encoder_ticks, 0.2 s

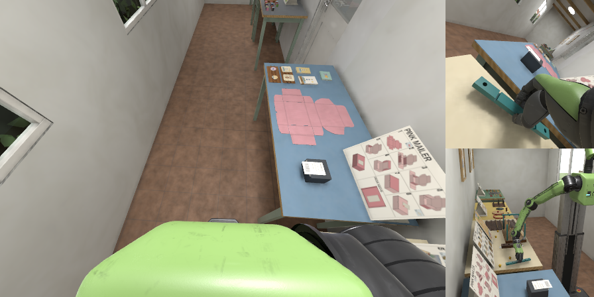R joints -45 47 52 35 36, 104 -562 841, 11 -15 -98, 99 13 9, 17, tips 14 29 124, 24 60 126, 6 61 125, -10 41 59. Torso joints 909. Base. Camera 117 1 1648, 51 2 -86, 3 -100 0
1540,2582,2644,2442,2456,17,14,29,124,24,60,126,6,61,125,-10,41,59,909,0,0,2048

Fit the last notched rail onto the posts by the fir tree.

1544,2578,2639,2442,2451,2,16,50,118,22,50,122,5,52,121,-10,42,56,938,0,0,2048
